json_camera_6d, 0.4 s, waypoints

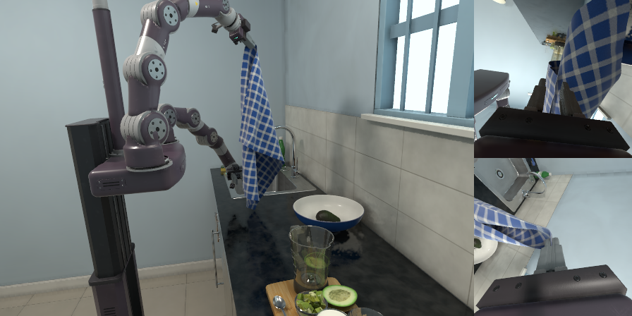R 57 -467 1193, 55 27 79, 2 -95 32, 2. L 16 111 1439, 23 31 -92, 97 -11 21, 30. Camera 1513, -6 -97 -24
{"right": {"position": [0.057, -0.467, 1.193], "rotation": [-0.837, 0.160, 0.524, 0.016, -0.949, 0.316], "gripper": 0.002}, "left": {"position": [0.016, 0.111, 1.439], "rotation": [0.036, 0.945, 0.326, 0.973, -0.108, 0.205], "gripper": 0.030}}

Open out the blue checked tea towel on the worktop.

{"right": {"position": [0.056, -0.467, 1.193], "rotation": [-0.837, 0.159, 0.524, 0.016, -0.949, 0.315], "gripper": 0.000}, "left": {"position": [0.027, 0.131, 1.386], "rotation": [0.037, 0.943, 0.332, 0.977, -0.104, 0.186], "gripper": 0.030}}
